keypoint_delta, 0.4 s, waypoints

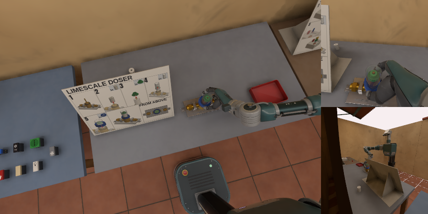R 208 754 241, -54 84 -1, -2 0 100, 49, tips 15 15 124, 23 79 125, 5 80 125, -10 43 56, -22 42 51. Base. Camera 832, -1 96 27, 100 1 0

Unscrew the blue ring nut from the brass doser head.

R497499520523500477490501442t502531492i498482497m500481495r500499500l500500500 B500500500
